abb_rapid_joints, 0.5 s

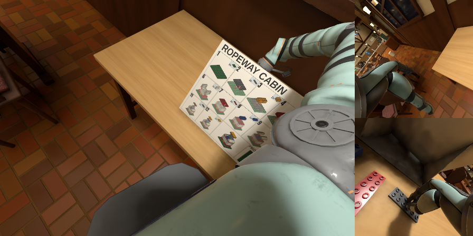R joints 63 90 -109 64 -36 81 13, 340 -557 723, 0 0 -100, -2 100 0, 0, tips 13 31 104, 18 45 106, 3 43 106. L joints 149 49 -94 100 130 -94 109, 468 3 1179, 0 0 -100, -100 0 0, 81, tips 13 10 103, 18 -89 104, 3 -90 105. Torso joints 183. Base. Head -30 55. Camera 156 -38 1278, 32 -29 -90, -49 -87 10
T_ROB_R: MoveAbsJ [62.6,89.8,-109.2,63.9,-36.4,81.0,13.4], vmax, fine, tool0;
T_ROB_R: g_MoveTo 0.0;
T_ROB_R: Set_thumb [12.8,31.4,104.4];
T_ROB_R: Set_index [18.1,44.5,105.8];
T_ROB_R: Set_middle [3.2,43.4,105.5];
T_ROB_L: MoveAbsJ [149.0,49.3,-94.2,100.2,130.2,-94.4,108.9], vmax, fine, tool0;
T_ROB_L: g_MoveTo 80.6;
T_ROB_L: Set_thumb [12.7,10.3,103.3];
T_ROB_L: Set_index [17.8,-89.0,104.3];
T_ROB_L: Set_middle [3.4,-89.5,105.2];
Set_torso [183.1];
Set_base [0.0,0.0,0.0];
Set_head [-30.0,55.0];

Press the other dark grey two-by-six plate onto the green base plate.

T_ROB_R: g_MoveTo 37.6;
T_ROB_R: Set_thumb [12.8,14.4,104.4];
T_ROB_R: Set_index [18.1,63.5,105.8];
T_ROB_R: Set_middle [3.2,64.5,104.9];
Set_base [0.1,0.0,0.0];
Set_head [-29.9,54.9];
